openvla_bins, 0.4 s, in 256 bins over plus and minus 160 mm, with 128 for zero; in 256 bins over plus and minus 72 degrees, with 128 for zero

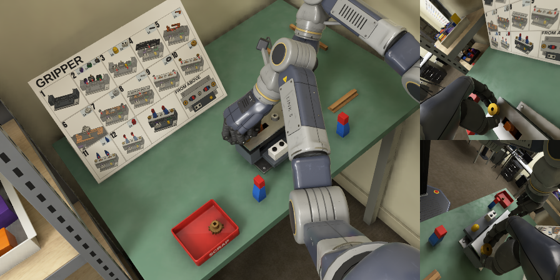R 221 -112 1087, 16 59 79, -53 72 -44, 21, tips 15 26 124, 24 62 126, 7 62 126, -10 40 66, -21 39 59. L 79 -12 1040, 16 59 79, 95 -30 3, 22, tips 15 -26 125, 24 -62 126, 7 -63 126, -10 -40 66, -22 -39 60. Base. Camera 940, -16 -59 -79

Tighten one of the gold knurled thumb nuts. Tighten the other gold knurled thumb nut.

128 129 128 139 168 182 8 129 138 125 128 123 126 127 123 125 128 128 125 129 129 126 127 128 128 138 168 182 8 129 118 125 127 132 126 127 133 126 128 128 126 129 128 125 128 128 128
